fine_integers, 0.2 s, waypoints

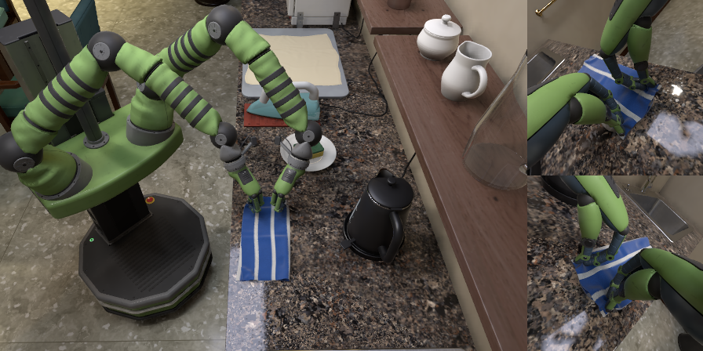R 565 199 17, -5 7 -100, 97 -22 -6, 4, tips 15 32 146, 22 50 142, 6 53 142. L 634 271 17, -6 5 -100, -26 96 7, 2, tips 15 -33 146, 22 -48 141, 6 -52 142. Camera 1096 -303 991, -45 47 -76, 72 70 1
56537,19869,1735,-23908,-19073,-129,363,1495,3244,14643,2205,4960,14160,614,5255,14239,63374,27088,1693,4147,-30586,-931,205,1528,-3317,14609,2180,-4817,14060,635,-5226,14166

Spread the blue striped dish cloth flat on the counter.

56715,19656,1238,-23876,-19028,-10,245,1499,3409,14647,2258,5059,14304,614,5193,14266,63313,26837,1104,4128,-30555,-845,0,1525,-3708,14613,2183,-4715,14165,635,-5033,14265
